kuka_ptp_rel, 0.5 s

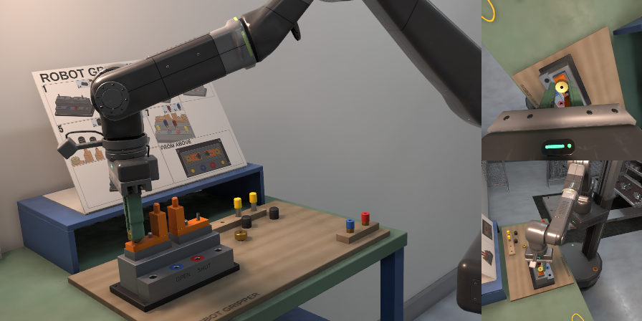R joints -40 57 50 0 72 165, 610 377 987, 0 0 -100, 82 -57 0, 24. Torso joints 515. Base. Camera -28 998 1308, 55 -80 -25, -83 -55 -6

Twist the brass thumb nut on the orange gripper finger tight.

PTP_REL {A1 0.11, A2 -0.26, A3 0.55, A4 0.16, A5 -0.70, A6 -6.41}
GRIP(39.3)
